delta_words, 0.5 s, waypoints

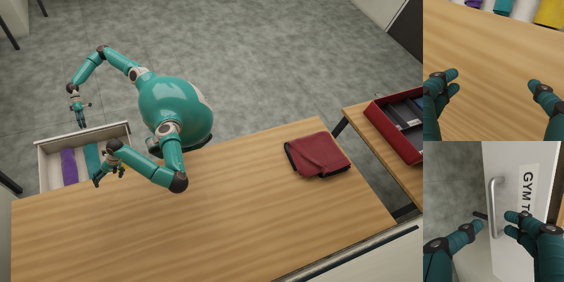R -682 1410 1004, 27 64 -72, 23 -77 -60, 29, tips 0 -24 145, 12 23 146, -12 23 146. L -390 1204 552, -29 94 -20, 77 35 53, 99, tips 0 59 146, 12 -58 147, -12 -58 147. Base. Camera 2130, 7 83 55, 100 -8 0

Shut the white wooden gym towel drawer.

R right 14 down 37 near 42 tipaway 0 open 1t500500500i500500500 L right 0 open 1t500500500i500500500m500500500 B500500500
